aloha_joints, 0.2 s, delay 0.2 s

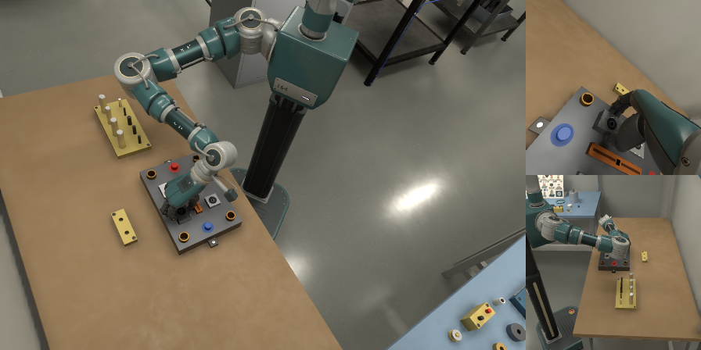R joints 69 41 -86 116 37 -101 107, 512 -126 61, -1 -1 -100, 81 -59 0, 32, tips 15 23 124, 23 70 125, 7 71 125, -10 43 56, -22 41 51. Torso joints 730. Base. Camera 934 80 980, -58 -4 -81, -37 91 21
[1.207, 0.722, -1.500, 2.017, 0.642, -1.759, 1.870, 0.34, 0.015, 0.023, 0.124, 0.023, 0.070, 0.125, 0.007, 0.071, 0.125, -0.010, 0.043, 0.056, -0.022, 0.041, 0.051, 0.730, 0.000, 0.000, 0.000]

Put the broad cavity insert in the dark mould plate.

[1.191, 0.719, -1.507, 2.007, 0.623, -1.745, 1.873, 0.18, 0.018, 0.051, 0.115, 0.022, 0.056, 0.122, 0.006, 0.057, 0.120, -0.010, 0.043, 0.056, -0.021, 0.041, 0.051, 0.730, 0.000, 0.000, 0.000]
